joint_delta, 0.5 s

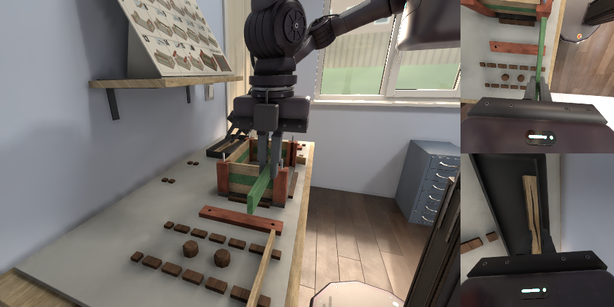R joints 75 16 -119 59 -29 -22 43, 673 -118 59, 58 1 -82, 82 1 58, 20. L joints 93 85 -114 118 -71 -10 36, 346 375 171, 0 0 -100, -100 -8 0, 7. Torso joints 942. Camera 251 702 323, 43 -83 -34, -89 -45 -3

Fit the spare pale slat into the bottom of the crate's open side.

R557562498629451528459506 L500500500499501500500493
